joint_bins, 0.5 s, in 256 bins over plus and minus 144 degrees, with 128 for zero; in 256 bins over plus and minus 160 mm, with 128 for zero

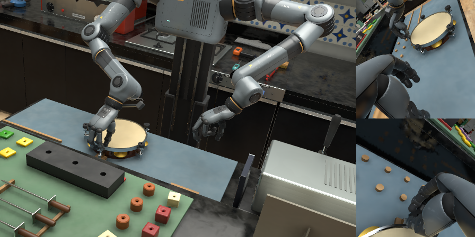R joints 33 33 -63 88 8 -71 86, 596 -114 76, 0 0 -100, 95 -32 0, 12, tips 17 33 123, 24 56 123, 6 65 124, -14 43 56. L joints 65 86 -100 123 89 -17 -22, 455 223 141, 0 0 -100, -45 89 0, 55, tips 16 -11 123, 27 -83 125, 6 -83 125, -13 -40 66. Torso joints 939. Base. Camera 1590 374 815, -85 -20 -48, -30 94 14

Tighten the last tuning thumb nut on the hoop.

128 131 128 130 130 133 122 40 125 103 139 129 135 130 128 144 135 128 128 128 128 128 128 128 128 128 128 148 128 128 128 128 128 128 128 128 128 128 128 128 128 128 128 128
